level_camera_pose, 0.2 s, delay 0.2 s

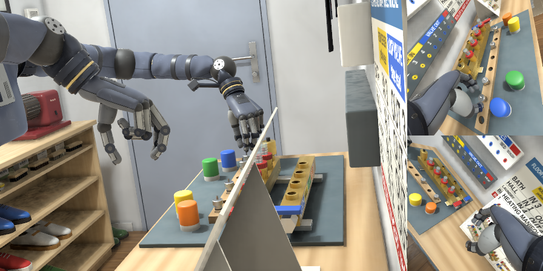R -136 185 795, 1 100 0, 100 -1 8, 46, tips 15 16 124, 24 77 125, 6 77 125, -10 40 66, -21 39 59. L 65 320 1304, 0 100 0, -40 0 92, 32, tips 15 -24 124, 24 -71 125, 6 -70 125, -10 -40 66, -22 -39 59. Base. Camera 399, -3 21 98, 99 14 0
R466546449501600500600499508046t500500500i500500500m500500500r500500500l500500500 L516580576500600500460500592032t500500500i500500500m500500500r500500500l500500500 B500500500

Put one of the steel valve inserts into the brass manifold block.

R466546449501600500600499508045m500499500 L517582576500600500461500592032t500501500l501500500
